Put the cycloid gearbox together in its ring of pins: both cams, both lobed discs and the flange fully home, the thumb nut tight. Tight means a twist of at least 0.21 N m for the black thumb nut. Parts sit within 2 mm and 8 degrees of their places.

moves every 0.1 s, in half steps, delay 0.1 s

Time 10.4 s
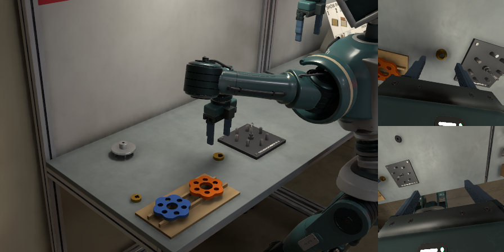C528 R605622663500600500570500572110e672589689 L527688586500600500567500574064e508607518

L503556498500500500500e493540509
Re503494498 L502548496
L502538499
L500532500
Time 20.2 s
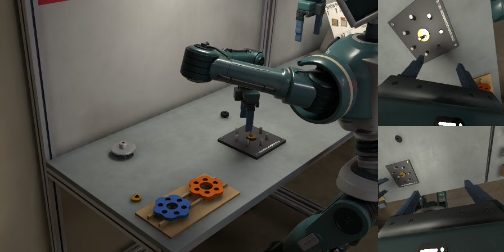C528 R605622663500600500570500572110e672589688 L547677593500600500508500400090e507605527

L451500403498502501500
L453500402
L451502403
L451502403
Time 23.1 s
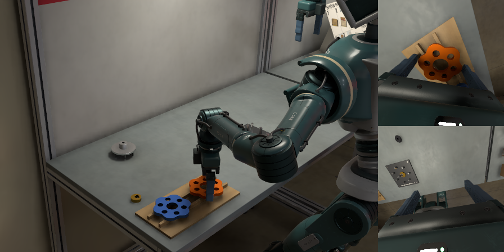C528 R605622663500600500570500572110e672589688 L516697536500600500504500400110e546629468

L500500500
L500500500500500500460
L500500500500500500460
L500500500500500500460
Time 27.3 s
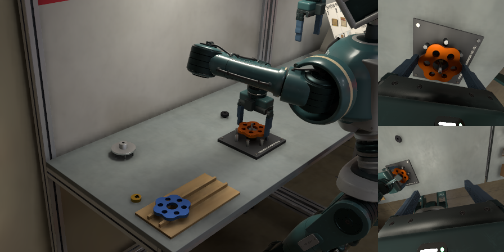C528 R605622663500600500570500572110e672589688 L559692616499600500571501430104e511611564

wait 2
L500502500499498498500
L500506500
L500512500499500498500
L501516502
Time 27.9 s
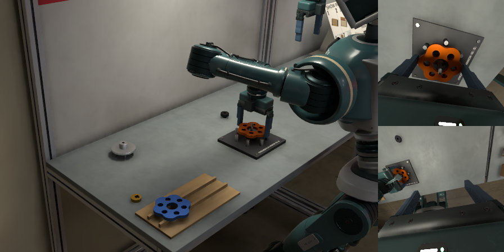C528 R605622663500600500570500572110e672589688 L559693616500600500571500430104e511612564

L500516500
L500512500
hold
hold
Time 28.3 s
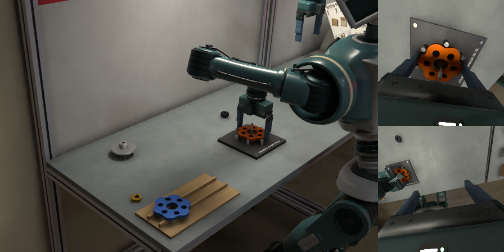C528 R605622663500600500570500572110e672589688 L559696616500600499571499430104e511613564

hold
hold
L500500500
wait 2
L500500500498500501500
hold
L500502500
L500504500
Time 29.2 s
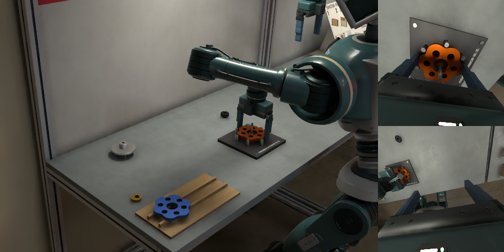C528 R605622663500600500570500572110e672589688 L559696616500600499571499430104e511613565

L499508498
L499508498
L500510500
L500510500
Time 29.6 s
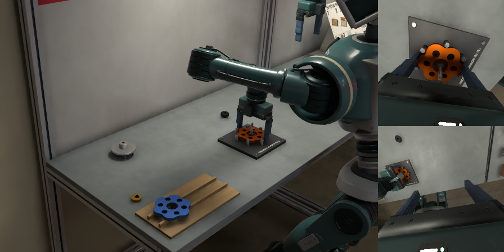C528 R605622663500600500570500572110e672589688 L559698616500600499571499430104e511615565

L500508500
L500506500
L500506500
hold
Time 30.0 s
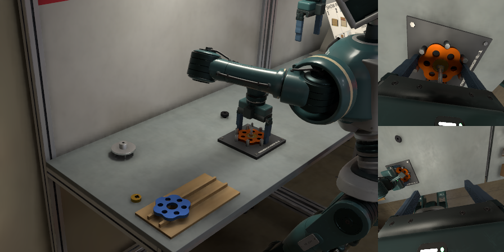C528 R605622663500600500570500572110e672589688 L559699616500600499571499430104e511616565

hold
L500500500
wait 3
L500500500500500500510
hold
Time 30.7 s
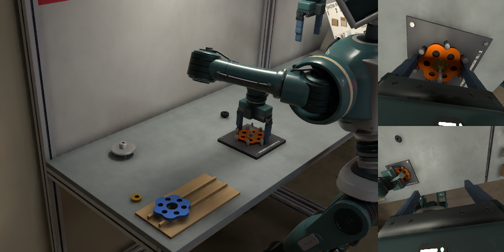C528 R605622663500600500570500572110e672589688 L559699616500600499571499430110e511616565

hold
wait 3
L500488500
L500474500
L500452500
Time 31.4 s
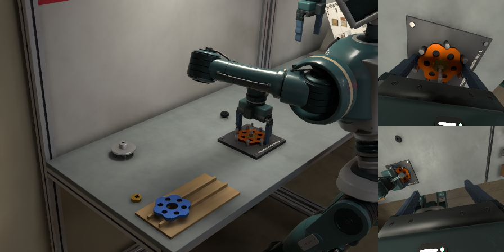C528 R605622663500600500570500572110e672589688 L559698616500600499571499430110e511614565

L501436497500498500500
L492418491500494500500
L478414478500490500460
L454438455500486500460e485462420
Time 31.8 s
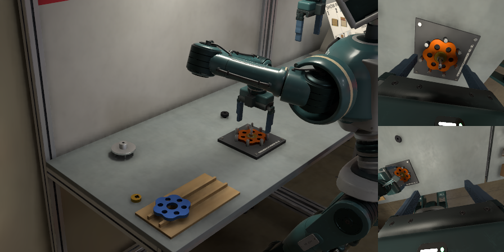C528 R605622663500600500570500572110e672589688 L558683615500600499573500432110e510606558

L432468434500482500460
L420490422499480498460
L419498420499480498463
L419502420500478500500
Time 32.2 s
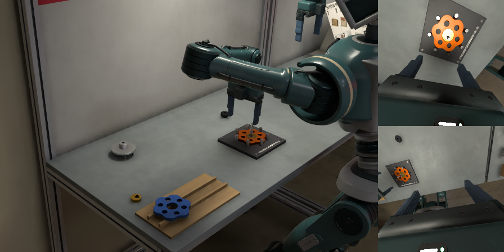C528 R605622663500600500570500572110e672589688 L543677601500600499581499442077e506606534

L419502420498476501500e511516382
L419500420498476501500e520518385
L419500420500474500500e529520394
L419502420500474500500
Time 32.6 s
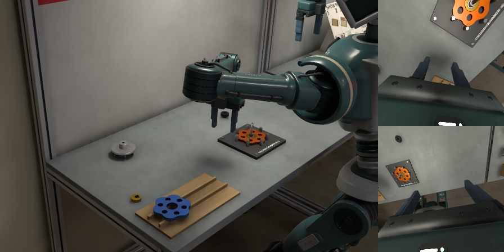C528 R605622663500600500570500572110e672589688 L526677585501600500590499457054e510610509

L419500420498474501500
L419500420498474501500
L420500422500474500500
L419500423500474500500
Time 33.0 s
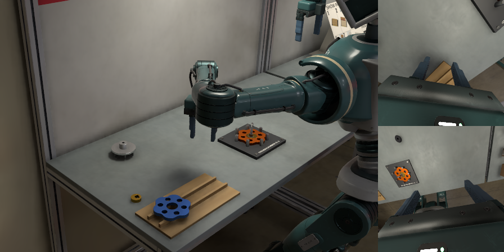C528 R605622663500600500570500572110e672589688 L509677568501600500597499475054e519616492

L418502421498474501500
L419502420498476501500
L419500420499476503500
L420500422499476503500
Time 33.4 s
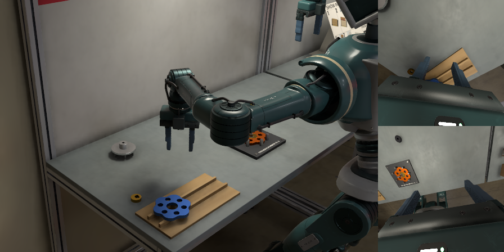C528 R605622663500600500570500572110e672589688 L492677552501600500600499493054e525620483

L420500422500478500500
L419502420500480500500
L421508424498482501500
L435526439498484501500
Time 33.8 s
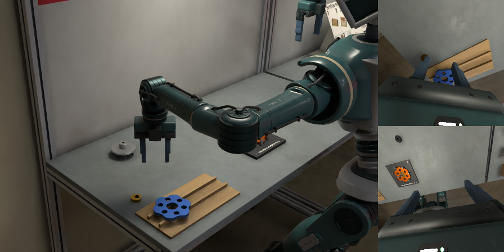C528 R605622663500600500570500572110e672589688 L475677535501600501600499509054e527621481

L453544456499488503500
L474554476499492503500
L490550492498494501500
L497538499
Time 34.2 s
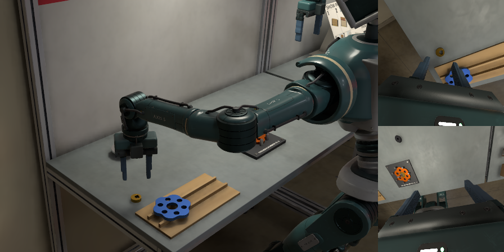C528 R605622663500600500570500572110e672589688 L466686527500600500599500517054e526621483

L498524501
L500512500501500502500
hold
hold
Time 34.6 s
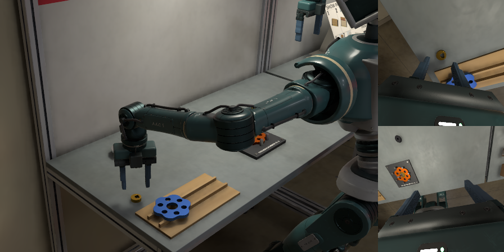C528 R605622663500600500570500572110e672589688 L466691527500600500598500518054e526621483

hold
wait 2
L499510503
L498522504500502500500
L498534504500504500500
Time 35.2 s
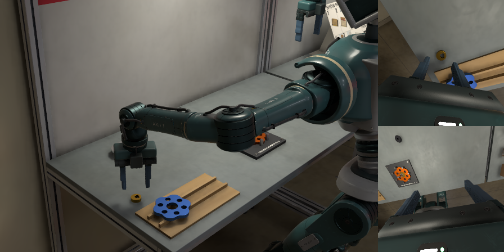C528 R605622663500600500570500572110e672589688 L466692528500600500598500517054e525621484

L499538503500504500500
L501536502500504500500
L500530500
L498520501
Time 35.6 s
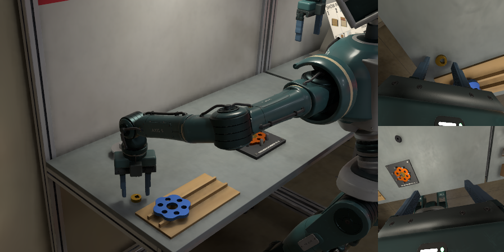C528 R605622663500600500570500572110e672589688 L466700528500600500599500515054e523621485

L500514500
hold
L500502500
hold
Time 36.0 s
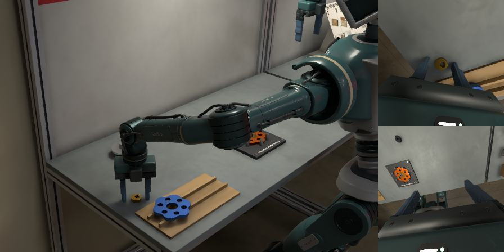C528 R605622663500600500570500572110e672589688 L466702528500600500599500515054e523621486

L500500500500500500460
L500500500500500500460
L500500500500500500460
L500500500500500500460
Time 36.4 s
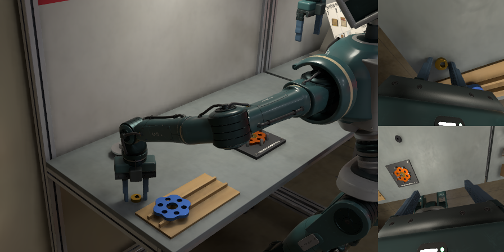C528 R605622663500600500570500572110e672589688 L465702528500600500599500515032e523621486

hold
hold
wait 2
L500488500
L500472500
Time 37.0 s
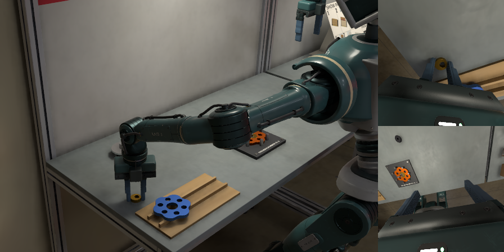C528 R605622663500600500570500572110e672589688 L466701528500600500599500514029e523621486

L500454500
L503440501
L507422508500498500500
L514414515500496500500
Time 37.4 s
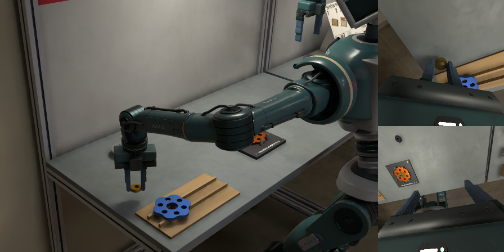C528 R605622663500600500570500572110e672589688 L466689529499600500599501515029e526621483

L538432536502496499500
L559460556501494497500
L570482570499494498500
L575494574500494500500
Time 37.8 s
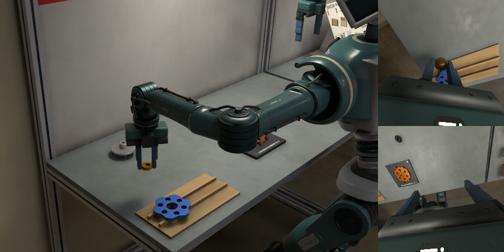C528 R605622663500600500570500572110e672589688 L477679539500600500598500519029e527620482

L577500573500494500500
L577500573502492499500
L576500576501492497500
L576500576501492497500
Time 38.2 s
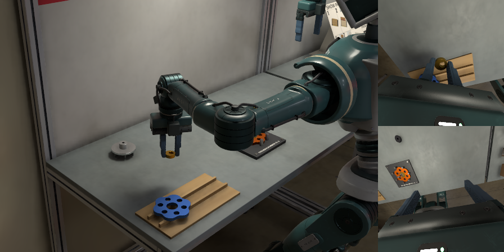C528 R605622663500600500570500572110e672589688 L493679554499600500597500524029e524620485

L577500573500492500500e471488536
Re500496500 L577500573500492500500e467484543
L575500574502492499500e465484554
L575500574502492499500e463486562
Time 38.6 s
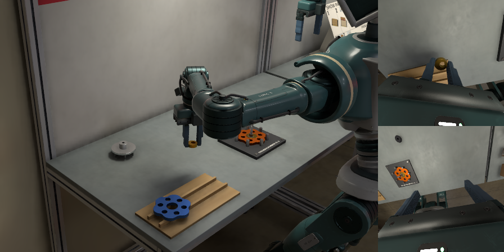C528 R605622663500600500570500572110e672588689 L509679569499600500595501530029e517617494

L575498574502492499500e463480574
L577498573500492500500e462484584
L577500573500492500500e465482593
L577500573501492497500
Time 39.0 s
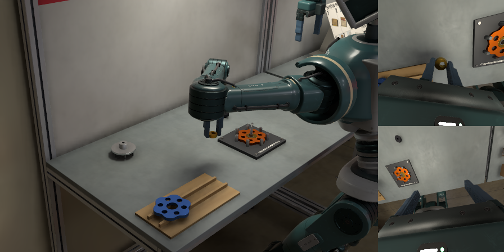C528 R605622663500600500570500572110e672589688 L526679584499600500594501535029e509613511

L575500574502492499500
L575500574502494499500
L576500576500494500500
L574498572500494500500
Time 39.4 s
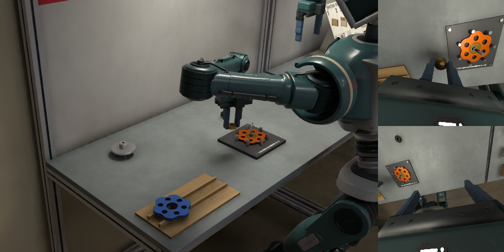C528 R605622663500600500570500572110e672589688 L542679599500600500592500540029e505611534

L567500565502496499500e509488600
L559502556502496499500e511494584
L546504545e512498567
L534508533
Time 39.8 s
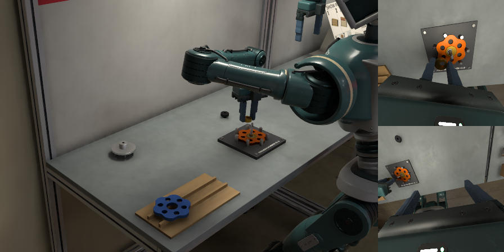C528 R605622663500600500570500572110e672589688 L554679611500600500590500543029e508610553

L519514519
L508512509
L501508502
hold
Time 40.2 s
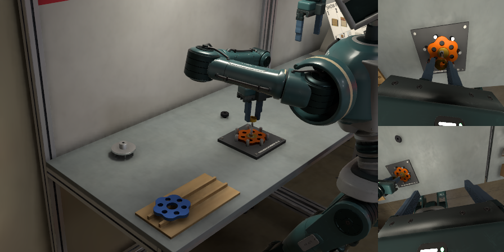C528 R605622663500600500570500572110e672589688 L557681614500600500590500543029e509611558

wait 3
L499504498
L499508498499498498500
L500512500
L498518501
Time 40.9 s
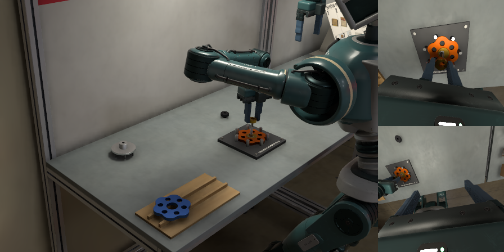C528 R605622663500600500570500572110e672589688 L557683614501600500590500543029e509612557

L500528500
L500538500
L500536500
L500530500
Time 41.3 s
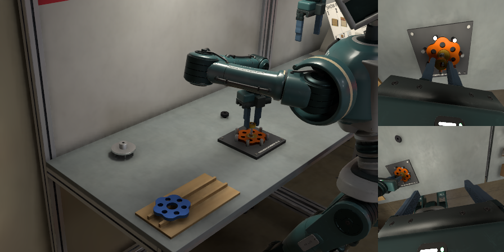C528 R605622663500600500570500572110e672589688 L557689614501600500590500543029e509616558

L500520500
L500512500
L500506500
hold
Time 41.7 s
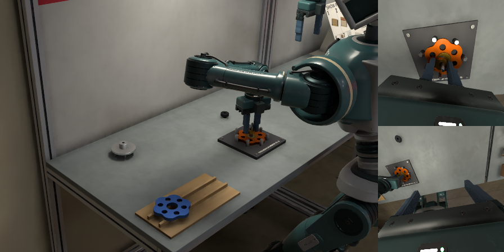C528 R605622663500600500570500572110e672589688 L557693614501600500590499543029e509618559

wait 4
L500500500
L500504500500502500500
L500506500
L500508500
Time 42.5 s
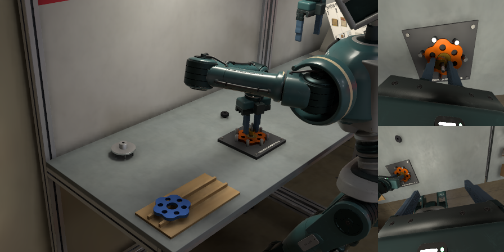C528 R605622663500600500570500572110e672589688 L557694614501600500590499543029e509618559

L500508500
L500510500
L500510500
L500510500
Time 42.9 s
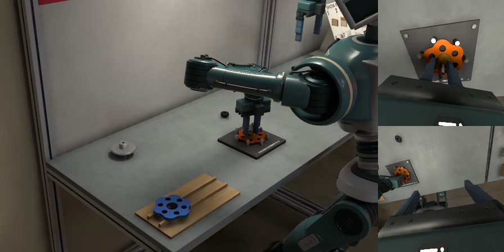C528 R605622663500600500570500572110e672589688 L557695614501600500590499543029e509619559

L500508500
L502506499
hold
hold
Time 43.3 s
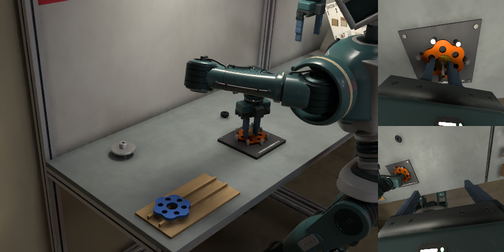C528 R605622663500600500570500572110e672589688 L557697614500600500590500543029e509620559

L500500500
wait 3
L500500500500500500517
hold
hold
